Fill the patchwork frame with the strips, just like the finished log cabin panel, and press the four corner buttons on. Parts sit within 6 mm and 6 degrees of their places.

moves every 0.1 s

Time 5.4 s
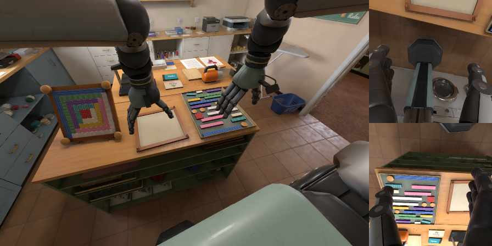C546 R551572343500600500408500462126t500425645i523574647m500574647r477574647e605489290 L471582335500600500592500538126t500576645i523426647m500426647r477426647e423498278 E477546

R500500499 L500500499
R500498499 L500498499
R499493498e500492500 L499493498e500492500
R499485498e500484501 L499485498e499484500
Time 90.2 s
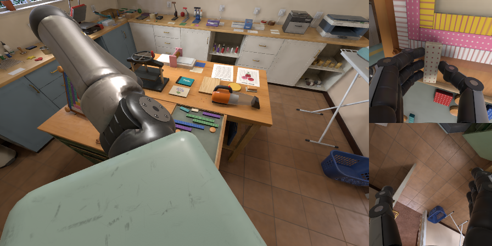C552 R616570189500600500456500590126t500425645i523574647m500574647r477574647e567487132 L434663364493597475524526594021t500521645i523483646m500483646r477482646e422527349 E564552

L439505519496499501500
L440506521497499501500
L443505521497499501500
L464503513
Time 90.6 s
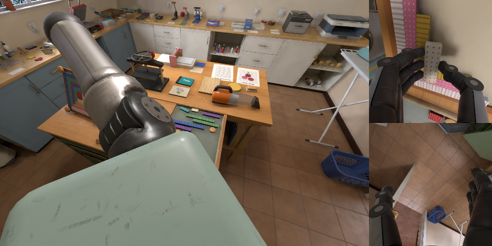C552 R616570189500600500456500590126t500425645i523574647m500574647r477574647e567487132 L411665371493595470523531592021t500521645i523483646m500483646r477482646e425531352 E564552

L487501504500500501500
hold
hold
hold
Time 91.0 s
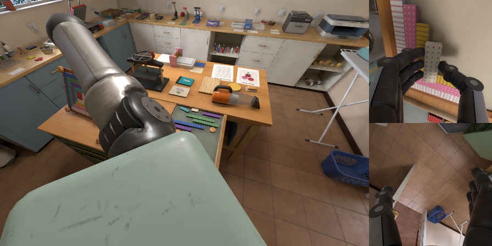C552 R616570189500600500456500590126t500425645i523574647m500574647r477574647e567487132 L408665373492595470523531592021t500521645i523483646m500483646r477482646e425532353 E564552

hold
L500510498
L500519497
L500519498
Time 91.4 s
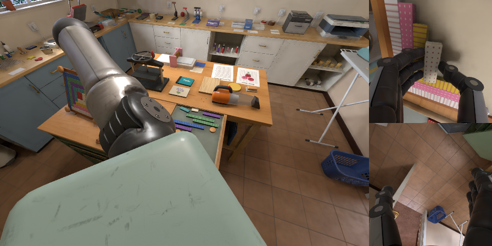C552 R616570189500600500456500590126t500425645i523574647m500574647r477574647e567487132 L408670372492595470523531592021t500521645i523483646m500483646r477482646e426534354 E564552

L500513499
L501508499
L503505499
L504503499
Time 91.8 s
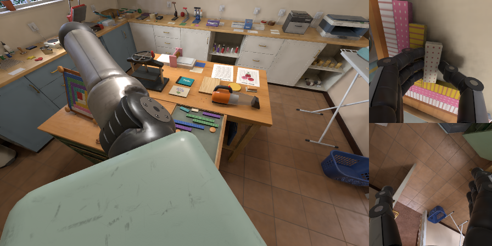C552 R616570189500600500456500590126t500425645i523574647m500574647r477574647e567487133 L408672372492595470522531592021t500521645i523483646m500483646r477482646e427537356 E564552

L506503498
L505503499
Lt500492498i500504499m500504499r500504499e497502498
L502502500t500497500i500501500m500502500r500502500
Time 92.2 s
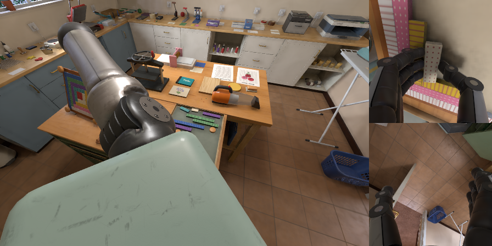C552 R616570189500600500456500590126t500425645i523574647m500574647r477574647e567487132 L409672372492595470522531592021t500521645i523483646m500482646r477482646e427537356 E564552

L502501500t500501500i500499500m500499500r500499500
L502501500
L502500500t500501500i500499500m500499500r500499500
L502499500i500499500m500499500r500499500
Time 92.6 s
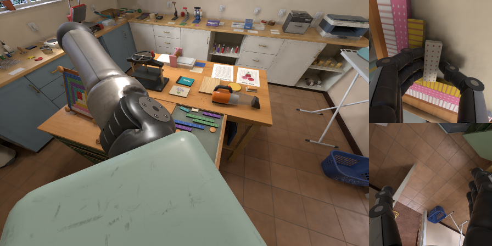C552 R616569189500600500456500590126t500425645i523574647m500574647r477574647e567487132 L410672372492595470523531592024t500523645i523481647m500481647r477480647e426537355 E564552

L500498500t500503500i500497500m500497500r500497500
L499498498t500505500i500496500m500496500r500496500
L498499495500501499500t500504500i500496500m500496500r500496500
L498500494t500501500i500496500m500497500
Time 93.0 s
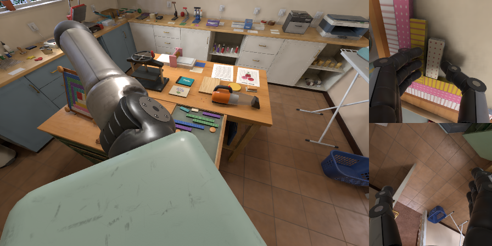C552 R616569189500600500456500590126t500425645i523574647m500574647r477574647e567487132 L410671371493595470524531592032t500527645i523477647m500477647r477477647e426536354 E564552

L499501494500501500500m500498500
L500501494r500499500
L500501495
hold
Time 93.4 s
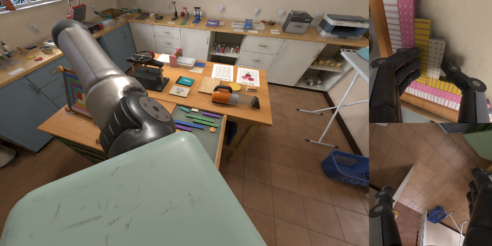C552 R616570189500600500456500590126t500425645i523574647m500574647r477574647e567487132 L409671369492595470524531592033t500527645i523475647m500476647r477476647e425535354 E564552

hold
hold
L501500502
L502498506t500499499
L502491506
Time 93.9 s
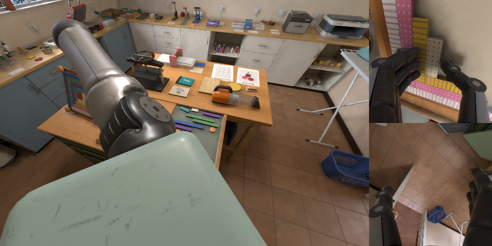C552 R616570189500600500456500590126t500425645i523574647m500574647r477574647e567487132 L410670371492595470524531592033t500526645i523475647m500476647r477475647e426535354 E564552

L500483503501500500500
L498480497506500498500
L498481494511500497500
L499488495509500498500t500501501
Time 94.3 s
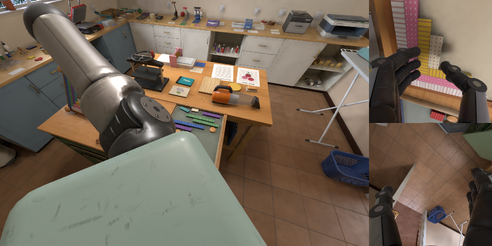C552 R616570189500600500456500590126t500425645i523574647m500574647r477574647e567487132 L410662370495598480525521595033t500526644i523475647m500476647r477475647e421526347 E564552

hold
hold
hold
hold
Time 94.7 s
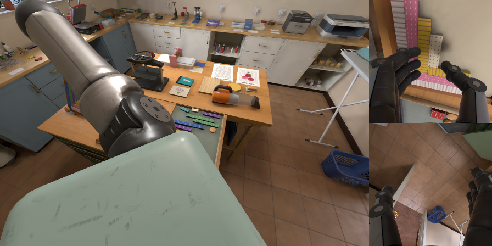C552 R616570189500600500456500590126t500425645i523574647m500574647r477574647e567487132 L410662370495598481525519595034t500527645i523475647m500476647r477475647e420524345 E564552

hold
L524499509501500499500t500496500i500504500m500504500r500504500e501502502
L549499520502500499500t500497499i500501500m500501500r500501500e505505507
L560500526502501499500t500493498i500503499m500503499r500503499e509508512
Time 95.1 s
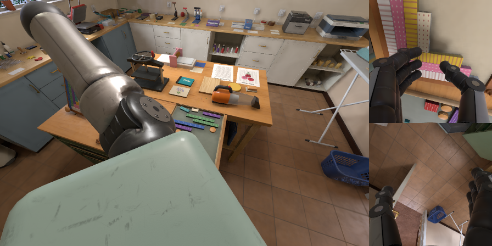C552 R616569189500600500456500590126t500425645i523574647m500574647r477574647e567487133 L423661376496598483525517595029t500525645i523477647m500478647r477477647e421525347 E564552

L559501527502501500500t500497500i500502500m500502500r500502500e511512515
L558501526502501500500t500497500i500502500m500502500r500502500
L555502526503501499500t500500501i500500501m500500501r500500501
L556502526503501499500t500498500i500501500m500501500r500501500
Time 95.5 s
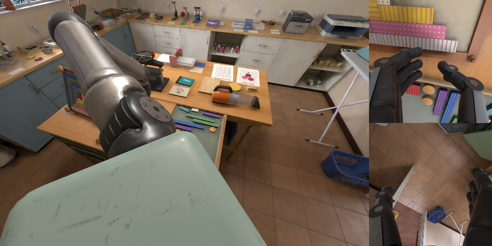C552 R616569189500600500456500590126t500425645i523574647m500574647r477574647e567487132 L448661387496599487527514595025t500522645i523479647m500479647r477479647e426531354 E564552

L557501526502501499500t500501500
L557501526502501499500
L556503524502501499500t500501500
L554503523503501500500
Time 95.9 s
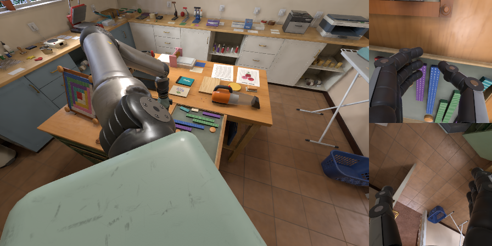C552 R616569189500600500456500590126t500425645i523574647m500574647r477574647e567487132 L473662398497599489528511595025t500522645i523479647m500480647r477479647e435541362 E564552

L554503524503500500500
L555502524502500499500
L556502524502501499500
L557504524503501499500
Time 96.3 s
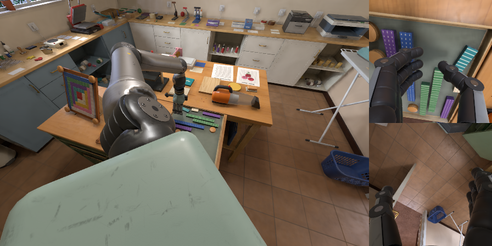C552 R616569189500600500456500590126t500425645i523574647m500574647r477574647e567487132 L497663409499600493529508595025t500522645i523479647m500480647r477479647e449554369 E564552

L559506523503501499500e549529512
L558505523503501500500e555524509
L552503522503501500500
L531503512
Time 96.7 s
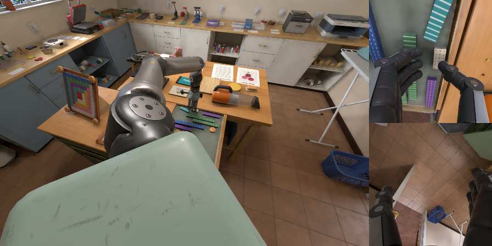C552 R616570189500600500456500590126t500425645i523574647m500574647r477574647e567487132 L518664418499600495530505595025t500522645i523479647m500480647r477479647e472565373 E564552

L510501503
hold
hold
hold
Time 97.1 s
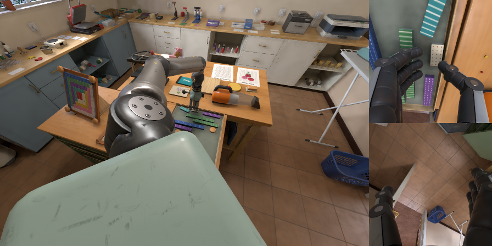C552 R616569189500600500456500590126t500425645i523574647m500574647r477574647e567487132 L521665419499600496530504595025t500522645i523479647m500480647r477479647e475566373 E564552

hold
L505500498499491500500t500504500i500496500m500496500r500496500
L509500497499481500500t500505500i500495500m500495500r500495500
L510499496498477500500
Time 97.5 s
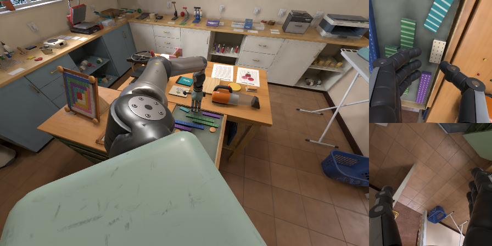C552 R616570189500600500456500590126t500425645i523574647m500574647r477574647e567487132 L524664418500600495513505599031t500525645i523476647m500476647r477476647e477567373 E564552

L510500496498477500500
L510500496498477500500e510500501
L509499496498477500500e508498501
L509499496498477499500
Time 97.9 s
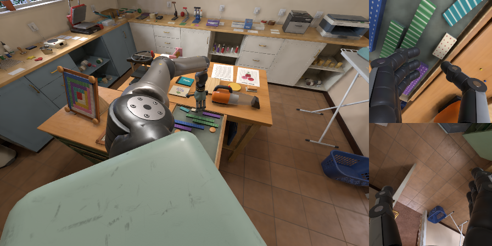C552 R616570189500600500456500590126t500425645i523574647m500574647r477574647e566487132 L528664417502600492478508597034t500527645i523474647m500475647r477475647e480568373 E564552

L509500496497477499500
L509500496498478499500e504500501
L510500496498478499500e502497501
L510500495498477499500e499500500
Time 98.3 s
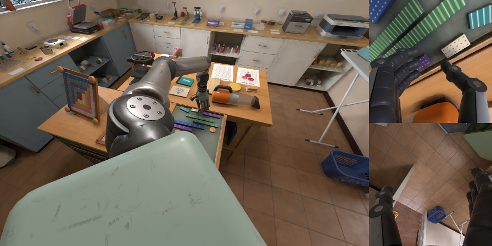C552 R616570189500600500456500590126t500425645i523574647m500574647r477574647e567487132 L532664415506599490450512586034t500527645i523474647m500475647r477475647e482567373 E564552

L509500496498479499500
L504500498499487499500
L501500499
hold
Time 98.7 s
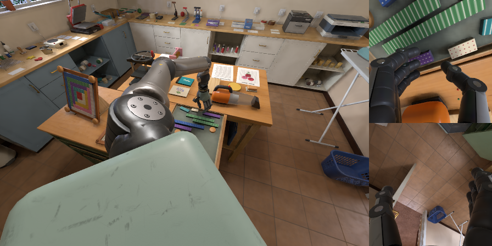C552 R616569189500600500456500590126t500425645i523574647m500574647r477574647e566487132 L535664414509599490434514574034t500527645i523474647m500475647r477475647e481568373 E564552

L499500499500500500500
L499501499500500499500
L499505500497500496500
L497510500493500494500
L497513501491500493500
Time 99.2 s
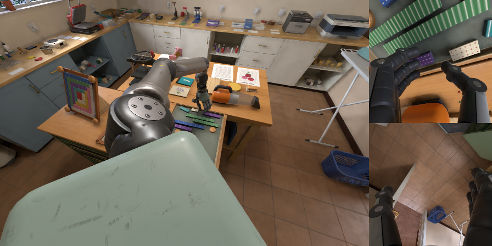C552 R616569189500600500456500590126t500425645i523574647m500574647r477574647e567487132 L535666414514598485435521573034t500527645i523474647m500475647r477475647e482569372 E564552

L499513500492500493500
L500512499495500495500
L497511499e508503498
L490508502
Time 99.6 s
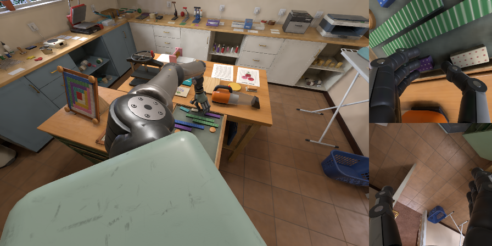C552 R616569189500600500456500590126t500425645i523574647m500574647r477574647e566487132 L534671414521595477437531571035t500527645i523474647m500475647r477475647e489573371 E564552

L483504505
L479502506
L479501505
L479500504
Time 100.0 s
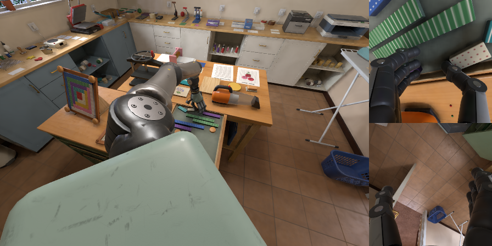C552 R616569189500600500456500590126t500425645i523574647m500574647r477574647e566487132 L528672416521595477437531571034t500527645i523474647m500475647r477475647e487572371 E564552

L481500504
L480500504
L480501504
L487501502
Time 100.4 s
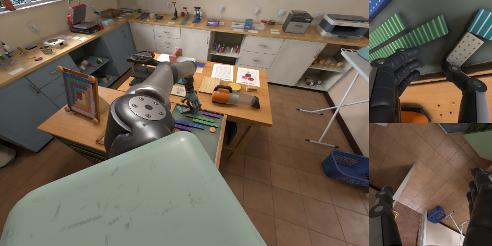C552 R616569189500600500456500590126t500425645i523574647m500574647r477574647e566487132 L518672419521595477437531571034t500527645i523474647m500475647r477475647e483572372 E564552

L496499500
L500494499
L501488499
L500483499
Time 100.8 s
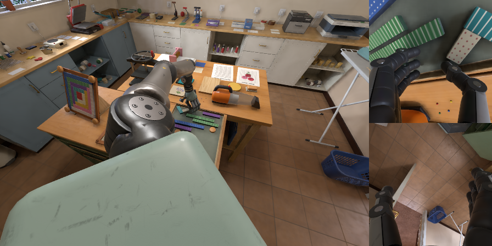C552 R616569189500600500456500590126t500425645i523574647m500574647r477574647e566487132 L518670419521595477437531571034t500527645i523474647m500475647r477475647e481570372 E564552

L500482498
L500488499
hold
hold
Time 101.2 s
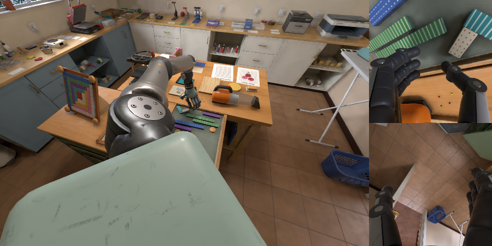C552 R616569189500600500456500590126t500425645i523574647m500574647r477574647e567487132 L518664419521595477437531571034t500527645i523474647m500475647r477475647e478568373 E564552

hold
L491500500504506503500t500499500i500502500m500501500r500502500
L483499501509512506500t500497500m500502500
L481498502510515507500t500499500i500501500m500501500r500501500
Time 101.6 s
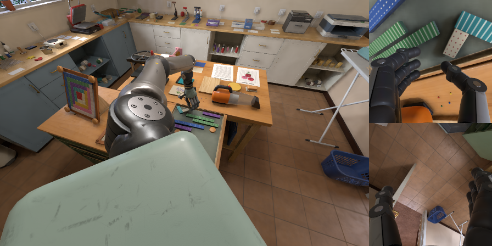C552 R616569189500600500456500590126t500425645i523574647m500574647r477574647e566487132 L514664420514597481442524578033t500526645i523476647m500475647r477476647e473566373 E564552

L482499502510515507500t500497500i500501500m500501500r500501500
L482500502511515506500t500500501
L482501501511514505500t500501500
L488500500507509503500t500501500
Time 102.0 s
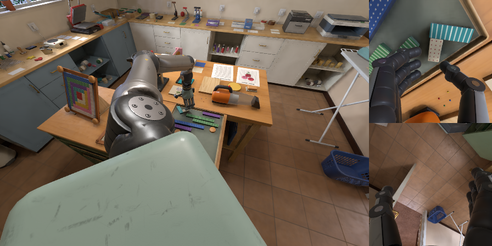C552 R616569189500600500456500590126t500425645i523574647m500574647r477574647e566487132 L506664421503600495460505591031t500525645i523476647m500476647r477476646e464562372 E564552

hold
hold
hold
L494506501492500497500t500502500i500498500m500498500r500498500
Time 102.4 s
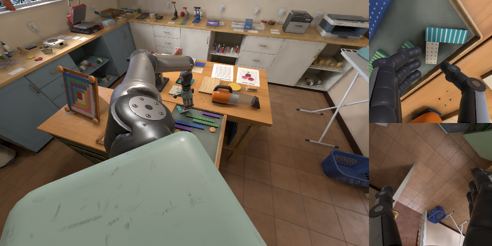C552 R616569189500600500456500590126t500425645i523574647m500574647r477574647e566487132 L506664421502600497462503592032t500526645i523476647m500476647r477477646e462561372 E564552

L490510501486500495500
L491510501487499495500
L495507500492500496500e528509502
L495505498494500497500e527508500
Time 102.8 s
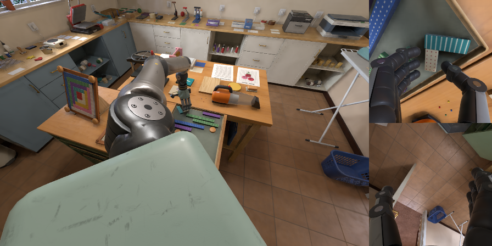C552 R616569189500600500456500590126t500425645i523574647m500574647r477574647e566487132 L502668421508598480463522590035t500527645i523475647m500474647r477475647e475567372 E564552

L494505498494500498500e534511498
L494507498494499498500e538516495
L497503502496500498500e531515494
L499504501
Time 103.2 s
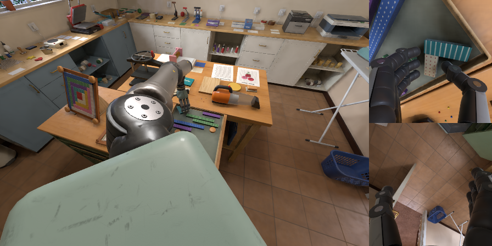C552 R616570189500600500456500590126t500425645i523574647m500574647r477574647e566487132 L501670422512595472463530588035t500527645i523475647m500474647r477475647e489573371 E564552

L497507499
L492507496
L489505495
L489502494
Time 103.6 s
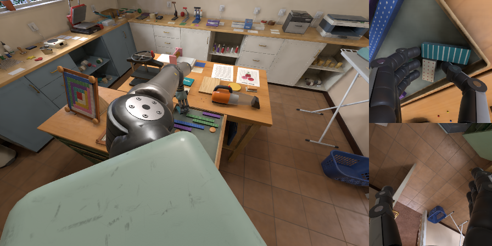C552 R616570189500600500456500590126t500425645i523574647m500574647r477574647e567487132 L498672421512595472463530588035t500527645i523475647m500474647r477475647e488574371 E564552

L491500495
hold
L499497499e496496502
L501492500e493491503
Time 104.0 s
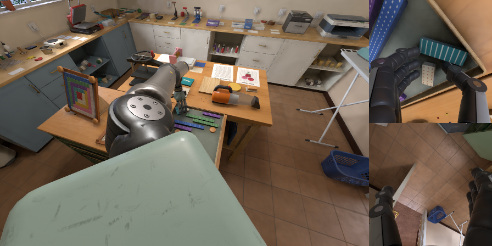C552 R616570189500600500456500590126t500425645i523574647m500574647r477574647e567487132 L496672420512595472463531588035t500527645i523475647m500474647r477475647e485573371 E564552

L501487500e489487504
L501483499e483482504
L501484498e482482504
L500491498e490490502
